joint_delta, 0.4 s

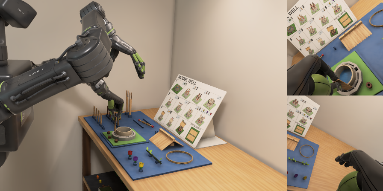R joints 117 15 -72 98 -98 106 -99, 426 9 393, 0 0 -100, 100 0 0, 96, tips 15 -12 123, 21 106 124, 4 106 125, -13 107 122, -28 104 102. L joints 56 79 -59 130 49 -77 69, 423 333 118, 0 -1 -100, -96 -28 0, 0, tips 15 -43 124, 16 -54 125, 7 -45 63, -10 -43 56, -22 -41 51. Torso joints 403. Base. Camera 330 -1023 601, 16 95 -26, 99 -15 4

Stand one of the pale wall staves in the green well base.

Rt500500500 L484503492516460501535500t502486495i502514495m500500501r500500500l500500500 B500500500
